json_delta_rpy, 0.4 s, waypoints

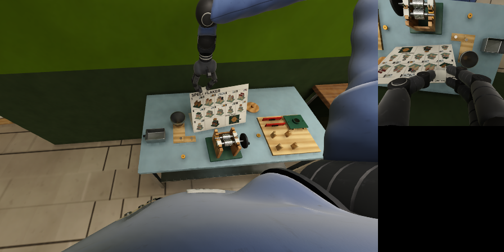R 711 -225 354, 0 -4 -100, 9 100 -4, 21, tips 0 -23 176, 15 20 178, -15 21 177. Base. Camera 127 -21 905, 53 -11 -84, -20 -98 0

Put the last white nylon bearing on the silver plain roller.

{"arm": {"position": {"x": -142.3, "y": -37.8, "z": -52.0}, "rotation": {"roll": 0.1, "pitch": 0.5, "yaw": -1.0}, "grip": 0.04, "thumb": {"thumb_x": 0.0, "thumb_y": 6.3, "thumb_z": -1.8}, "index": {"index_x": 0.0, "index_y": -5.2, "index_z": -1.2}, "middle": {"middle_x": 0.0, "middle_y": -4.0, "middle_z": -1.4}}, "base": {"forward": 0.1, "left": 0.1, "turn_left": 0.0}}
